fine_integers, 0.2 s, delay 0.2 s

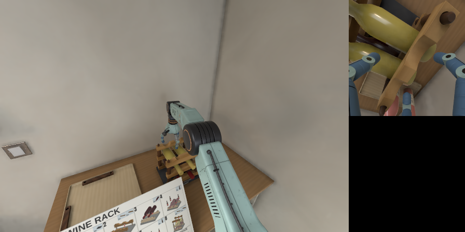R 663 -128 217, 4 2 -100, 100 1 4, 104, tips 0 -60 147, 52 30 147, -52 30 147. Base. Camera 50 168 743, 80 -41 -44, -45 -89 0
66323,-12786,21726,21981,22149,656,10412,0,-5996,14669,5221,2995,14691,-5199,3002,14676,0,0,0

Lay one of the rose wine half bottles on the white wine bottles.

66049,-14499,26303,21964,21746,1490,10437,0,-6037,14645,5243,3055,14689,-5298,3044,14615,0,10,0
